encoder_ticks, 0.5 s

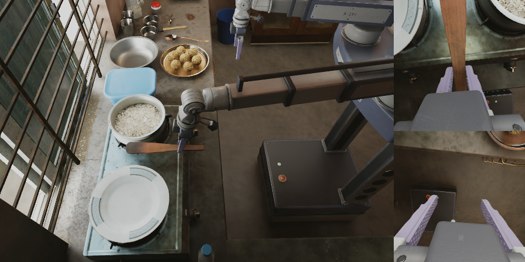R joints 9 34 52 0 -90 -9, 530 -247 213, 0 0 -100, 0 -100 0, 80. L joints 8 146 146 2 -79 -10, 781 270 217, 20 -1 -98, -3 -100 0, 22. Torso joints 742. Camera 730 799 1051, -1 -58 -81, -100 2 -1
2152,34,52,2047,1024,1944,80,2144,146,146,2072,1152,1929,22,742

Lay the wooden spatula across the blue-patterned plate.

2152,34,52,2047,1024,1944,80,2161,153,153,2076,1152,1912,0,742
